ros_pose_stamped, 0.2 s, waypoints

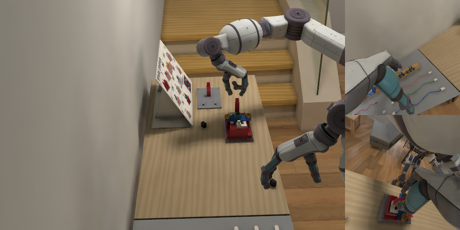R 696 -363 174, 0 0 -100, -97 26 0, 14, tips 21 34 153, 23 83 155, 8 54 93. L 613 433 349, 0 0 -100, -100 0 0, 119, tips 21 14 152, 30 -130 154, 6 -130 154. Base. Camera 872 1468 1257, 5 -84 -54, -100 -2 -7
right_pose: {position: {x: 0.6965, y: -0.3629, z: 0.1742}, orientation: {x: -0.609, y: 0.793, z: 0.000, w: 0.000}}
right_gripper: {position: 0.0142}
right_thumb: {thumb_x: 0.0215, thumb_y: 0.0336, thumb_z: 0.1530}
right_index: {index_x: 0.0232, index_y: 0.0825, index_z: 0.1548}
right_middle: {middle_x: 0.0085, middle_y: 0.0539, middle_z: 0.0927}
left_pose: {position: {x: 0.6134, y: 0.4329, z: 0.3491}, orientation: {x: 0.707, y: -0.707, z: 0.000, w: 0.000}}
left_gripper: {position: 0.1190}
left_thumb: {thumb_x: 0.0214, thumb_y: 0.0135, thumb_z: 0.1519}
left_index: {index_x: 0.0299, index_y: -0.1296, index_z: 0.1536}
left_middle: {middle_x: 0.0058, middle_y: -0.1301, middle_z: 0.1545}
base: {forward: 0.0000, left: 0.0000, turn_left: 0.000}

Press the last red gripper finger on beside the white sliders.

right_pose: {position: {x: 0.7083, y: -0.3881, z: 0.1752}, orientation: {x: -0.500, y: 0.866, z: 0.000, w: 0.000}}
right_gripper: {position: 0.0168}
right_thumb: {thumb_x: 0.0214, thumb_y: 0.0316, thumb_z: 0.1530}
right_index: {index_x: 0.0222, index_y: 0.0845, index_z: 0.1548}
right_middle: {middle_x: 0.0083, middle_y: 0.0540, middle_z: 0.0930}
left_pose: {position: {x: 0.6138, y: 0.4320, z: 0.3496}, orientation: {x: 0.707, y: -0.707, z: 0.000, w: 0.000}}
